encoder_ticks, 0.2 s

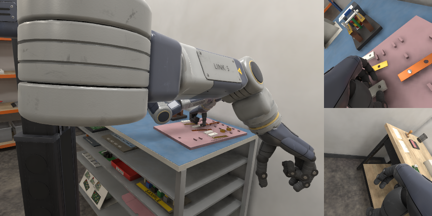R joints 65 97 -94 113 64 -60 58, 493 -240 175, 1 0 -100, 100 0 1, 49, tips 15 14 125, 24 79 126, 6 78 125, -10 40 66, -21 40 60. L joints 41 44 -21 59 -23 -106 93, 440 556 19, 0 0 -100, 58 -82 0, 12, tips 17 -27 107, 17 -66 107, 7 -43 74, -10 -41 66, -22 -40 59. Torso joints 619. Base. Camera 251 -658 428, -2 97 -25, 100 3 4
2785,3155,975,3332,2774,1365,2705,49,15,14,125,24,79,126,6,78,125,-10,40,66,-21,40,60,2519,2549,1813,2722,1784,843,3104,12,17,-27,107,17,-66,107,7,-43,74,-10,-41,66,-22,-40,59,619,0,0,2048

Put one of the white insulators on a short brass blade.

2786,3155,975,3333,2774,1365,2705,49,15,14,124,24,79,126,6,78,125,-10,40,66,-22,40,59,2517,2541,1815,2712,1783,860,3113,13,17,-27,107,17,-66,107,7,-43,74,-10,-41,66,-22,-40,59,619,0,0,2048
